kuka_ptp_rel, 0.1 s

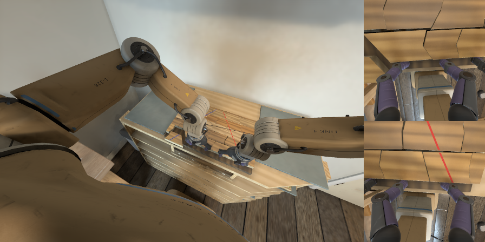R joints 94 0 -127 95 -49 -12 -86, 387 -76 39, 21 8 -97, 0 -100 -8, 71, tips 0 -45 146, 0 43 147. L joints 93 2 -126 96 -50 -13 -88, 386 86 38, 21 -8 -98, 0 -100 8, 65, tips 0 41 146, 0 -41 147. Torso joints 604. Base. Camera 86 33 608, 57 27 -78, 43 -90 0

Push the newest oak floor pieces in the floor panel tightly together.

R: PTP_REL {A1 -1.57, A2 1.02, A3 2.18, A4 -0.49, A5 -2.00, A6 -1.06, A7 -1.42}
R: GRIP(71.9)
L: PTP_REL {A1 -0.27, A2 -0.23, A3 -0.10, A4 -0.61, A5 0.15, A6 0.11, A7 -0.26}
L: GRIP(66.4)
SET_torso({t1 1.2})
